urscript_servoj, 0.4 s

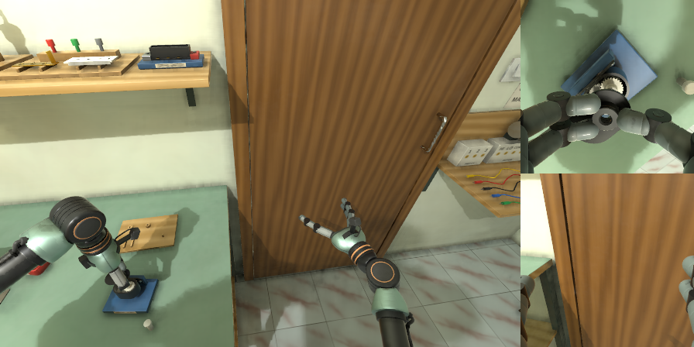R joints 6 -2 92 67 -32 19, 652 -106 154, 86 50 -7, 50 -86 4, 126, tips 0 -75 146, 12 74 147, -12 74 147. L joints -7 62 120 59 -97 78, 385 415 112, 3 4 -100, -62 -79 -5, 12, tips 0 16 128, 12 -13 131, -12 -14 131. Torso joints 726. Base. Camera 137 14 699, 77 12 -63, 16 -99 0
servoj([0.0985, -0.0427, 1.6073, 1.1716, -0.5633, 0.3296]) # right
rq_move(0) # right
set_thumb([0.000, -0.075, 0.146]) # right
set_index([0.012, 0.074, 0.147]) # right
set_middle([-0.012, 0.074, 0.147]) # right
servoj([-0.1201, 1.0757, 2.0884, 1.0297, -1.6886, 1.3544]) # left
rq_move(230) # left
set_thumb([0.000, 0.016, 0.128]) # left
set_index([0.012, -0.013, 0.131]) # left
set_middle([-0.012, -0.014, 0.131]) # left
set_torso([0.726])
set_base([0.000, 0.000, 0.0000])

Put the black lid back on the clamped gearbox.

servoj([-0.1151, 1.0482, 2.0979, 1.0122, -1.7114, 1.3556]) # left
rq_move(255) # left
set_thumb([0.000, 0.011, 0.126]) # left
set_index([0.012, -0.009, 0.128]) # left
set_middle([-0.012, -0.009, 0.129]) # left
set_base([0.000, 0.000, -0.0003])
